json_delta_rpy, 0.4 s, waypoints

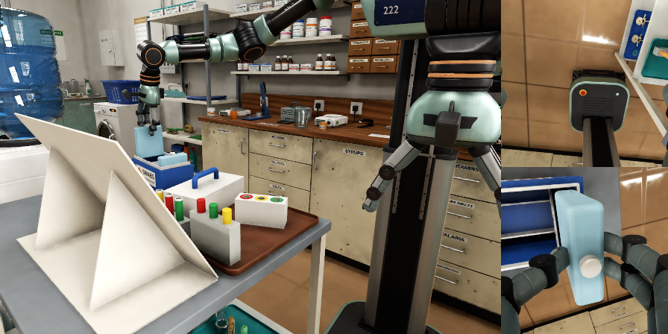R 400 -719 1028, -5 -24 -97, -19 -95 24, 21, tips 0 -19 145, 12 19 146, -12 19 146. L 618 130 1038, 0 0 -100, 0 -100 0, 126, tips 0 75 145, 12 -74 147, -12 -74 147. Base. Camera 1034 164 1201, -77 -57 -28, -60 80 0

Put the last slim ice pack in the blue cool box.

{"right": {"position": {"x": 1.8, "y": -3.2, "z": -17.7}, "rotation": {"roll": -0.1, "pitch": 1.1, "yaw": 0.0}, "grip": 0.05, "thumb": {"thumb_x": 0.0, "thumb_y": 21.0, "thumb_z": -9.8}, "index": {"index_x": 0.0, "index_y": -16.6, "index_z": -6.0}, "middle": {"middle_x": 0.0, "middle_y": -15.0, "middle_z": -5.7}}, "left": {"position": {"x": 0.1, "y": 0.1, "z": 0.1}}, "base": {"forward": 0.0, "left": 0.2, "turn_left": 0.0}}
